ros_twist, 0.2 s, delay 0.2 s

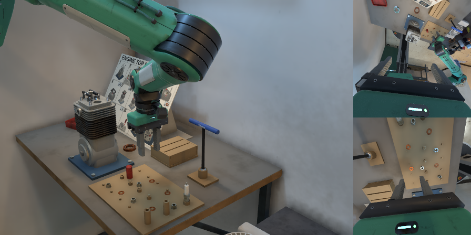R 395 -321 109, -1 0 -100, -97 24 1, 42. L 603 -61 559, -55 -7 -83, -1 -100 9, 110. Base. Camera -348 -987 610, 74 56 -38, 60 -80 -1

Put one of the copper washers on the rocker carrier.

right_twist: {linear: {x: -0.002, y: -0.003, z: -0.110}, angular: {x: 0.00, y: 0.00, z: 0.00}}
right_gripper: {position: 0.026}
left_twist: {linear: {x: 0.000, y: 0.000, z: 0.000}, angular: {x: 0.00, y: 0.00, z: 0.00}}
left_gripper: {position: 0.110}
cmd_vel: {linear: {x: 0.000, y: 0.000}, angular: {z: 0.00}}
